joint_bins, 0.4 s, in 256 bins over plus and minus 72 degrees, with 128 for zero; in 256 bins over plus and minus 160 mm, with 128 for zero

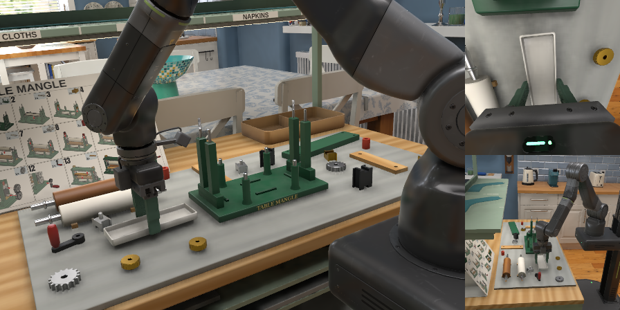R joints -40 54 86 0 40 -52, 493 283 816, 0 0 -100, -100 -4 0, 56. Torso joints 476. Base. Camera -240 480 1184, 84 -44 -32, -49 -87 -7

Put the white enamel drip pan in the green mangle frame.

129 115 128 128 141 127 120 128 128 128 128
